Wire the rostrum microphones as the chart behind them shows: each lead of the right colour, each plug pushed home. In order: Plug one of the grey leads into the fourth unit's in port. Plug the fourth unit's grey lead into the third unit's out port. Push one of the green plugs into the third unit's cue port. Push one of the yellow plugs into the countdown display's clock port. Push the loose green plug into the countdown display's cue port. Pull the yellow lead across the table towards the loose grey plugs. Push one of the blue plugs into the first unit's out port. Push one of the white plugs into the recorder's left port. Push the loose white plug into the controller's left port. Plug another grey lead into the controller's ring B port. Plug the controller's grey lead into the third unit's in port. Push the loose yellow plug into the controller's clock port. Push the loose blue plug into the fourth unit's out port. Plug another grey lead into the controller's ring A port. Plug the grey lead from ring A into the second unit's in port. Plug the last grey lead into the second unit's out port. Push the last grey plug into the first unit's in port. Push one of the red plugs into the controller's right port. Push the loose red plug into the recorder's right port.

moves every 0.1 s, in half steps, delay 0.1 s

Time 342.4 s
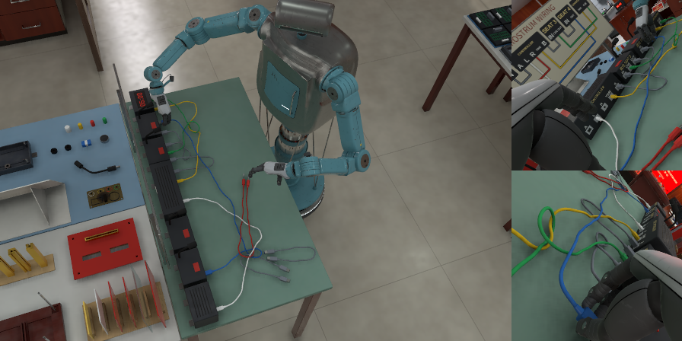C558 R415943596492600494539497408010t516533624i523558626m503558625e454874667 L525908497471596506593529480096t515512623i521394624m504394625e616902515

R492500497
R492500497
R492500497
hold
Rt500525490m501492496
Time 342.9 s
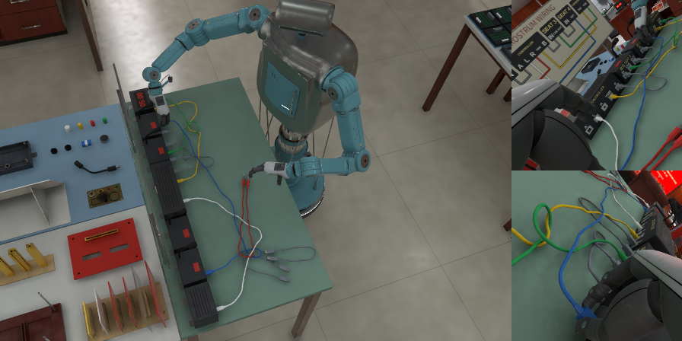C558 R414943595493600494539497408010t518533624i523558626m503557625e454875665 L525908497471596506593529480096t515512623i521394624m504394625e616902515

hold
hold
R490500500t500526489i497483492
R483498500m501491495
R481498499499500502500
R477500499498502506500t500525490i499481492
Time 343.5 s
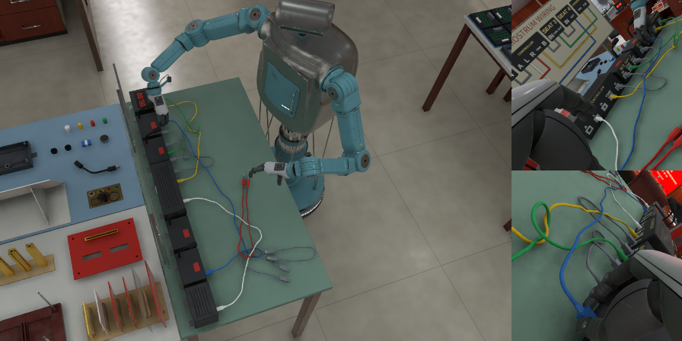C558 R413943595493600494539497408010t518534624i521559626m504558625e454875663 L525908497471596506593530480096t515512623i521394624m504394625e616902515

R474500499
R475500498
R478498497t500525490m500490496
hold
hold
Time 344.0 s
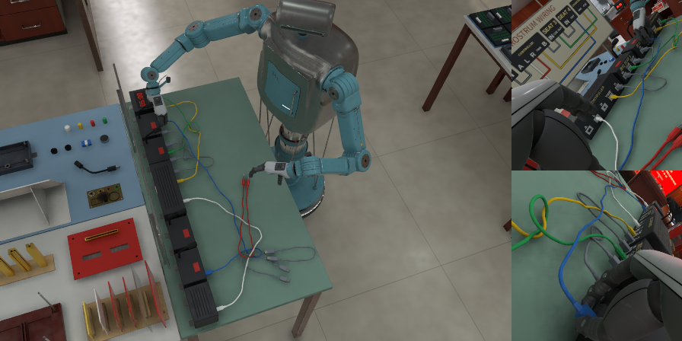C558 R411944595490599493539497408010t519534624i525559626m505558625e454875663 L525907497471595506593530480096t515512623i521394624m504394625e616902515

R490498500500500500500t499519493i497486495m500492497 L519518508496510495500t500498501i500502501m500503500
R500500500t499507498i498495499m500497499 L545536516491518492500t500492501i500508501m500508500
R500500500t500499500i500501500m500501500 L564548524488526489500t500489501i500511501m500512500
R500496500t500499500 L576552527485530487500t500488500i500513500m500512500
R509472501499502497500t500499500i501502500m500502500 L580556528485532487500t500488500i500511500m500512500
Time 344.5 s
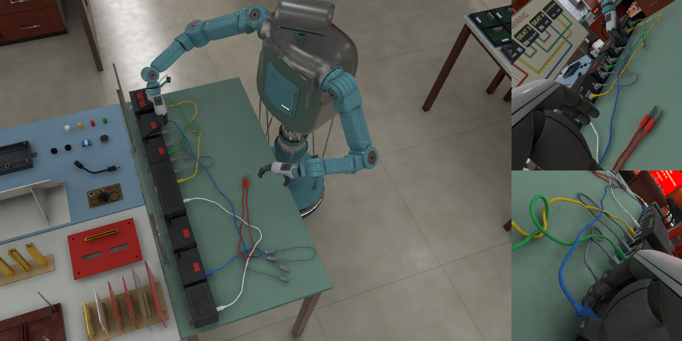C558 R411943595490599493539497408014t519532624i525561626m505560626e454875664 L538917501479598502590520462080t515501624i521406625m504405625e627900519

R524442504498504496500t500498500i500502500m500502500e496468548 L582556529483532489500t500488500i500511500m500512500e558486535
R543424505496510495500t499495500i500506500m500507500e502456569 L581556531482532490500t500486500i500512500m500512500e557486541
R559422506493518493500t498495500i498506499m500507499 L579556530481532492500t500487500i500512500m500512500e554480542
R570426504486524488500t497496500i497505499 L570550526483530493500t500489500i500512500m500512500e547478537
R579432501483528486500t497498500m499503500 L556540521487524494500t500491500i500512500m500512500
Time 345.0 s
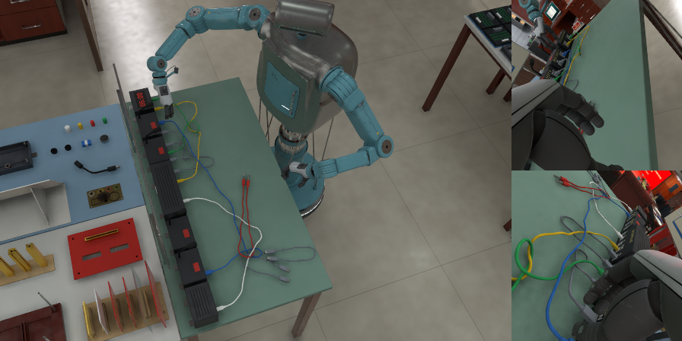C558 R424925596494599488527490404025t518527624i523567625m505567625e455865682 L559932509485599491576505435043t515483624i521424626m504424625e642895530

R584436501482530488500i498501500 L533522513493514495500t500491500i500505500m500505500
R585438500479530488500 Lt500498500i500505500m500505500
R582442500479528488500 Lt500497500i500502500
R572450501482524490500 Li500503500m500502500
R544470499490514493500 Lt500490498i500507498m500503499
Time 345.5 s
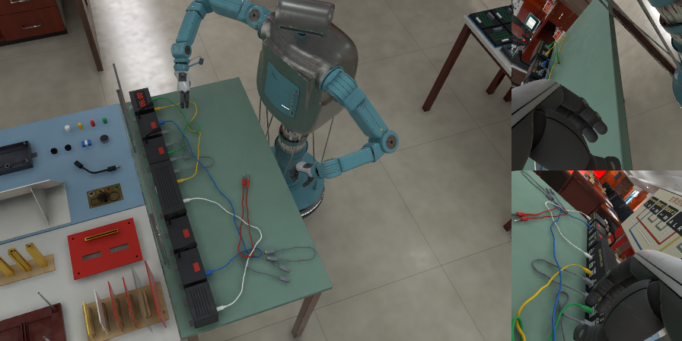C558 R445909596498596472499472404027t516526624i521568625m504568625e463853699 L563934510487598489572502431028t515476624i521433626m504432625e645894532

R517490500 Lt500499500i500501500m500501500
Lt499500500i500498500
Lt500503501
B500501500
B500505495
